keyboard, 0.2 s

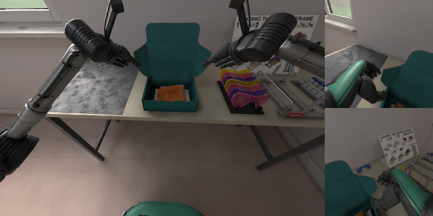R 183 205 426, -47 71 52, 74 -1 67, 49, tips 15 15 125, 21 79 125, 4 79 125, -12 79 122, -28 81 110. L -117 210 443, 52 72 47, 65 2 -76, 49, tips 15 -15 124, 21 -79 126, 4 -79 125, -12 -80 122, -28 -82 109. Base. Head 3 34. Camera 391, -1 74 67, 100 1 0

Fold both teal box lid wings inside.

R> a1 r6 s7 q4 l4 L> a1 f1 s7 i2 e4 j5
